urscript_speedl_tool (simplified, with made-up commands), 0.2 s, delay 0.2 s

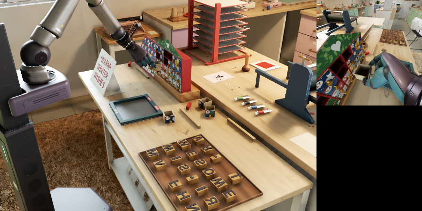R -49 619 1548, 53 81 24, 42 -1 -91, 25, tips 14 19 124, 15 73 126, 6 45 63, -10 43 56, -22 42 51. Base. Camera 788, -1 49 87, 100 3 0

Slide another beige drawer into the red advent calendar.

speedl(in_tool([0.053, -0.011, 0.038, 0.00, 0.00, 0.00]), a=5)
rq_move(229)
set_thumb([0.000, 0.000, 0.000])
set_index([0.000, 0.000, 0.000])
set_middle([0.000, 0.000, 0.000])
set_ring([0.000, 0.000, 0.000])
set_little([0.000, 0.000, 0.000])
set_base([0.000, 0.000, 0.00])
